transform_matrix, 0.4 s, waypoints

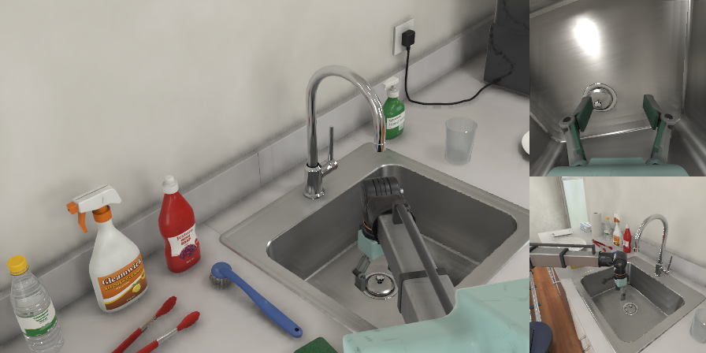R 738 -314 91, 0 0 -100, 0 100 0, 79. Camera -90 386 1121, 72 -39 -57, -51 -86 -7
matrix: -1.000 0.000 0.000 0.738 0.000 1.000 -0.002 -0.314 0.000 -0.002 -1.000 0.091; gripper: 0.079

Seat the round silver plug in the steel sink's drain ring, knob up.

matrix: -1.000 0.001 0.001 0.718 0.001 1.000 -0.003 -0.263 -0.001 -0.003 -1.000 0.183; gripper: 0.096
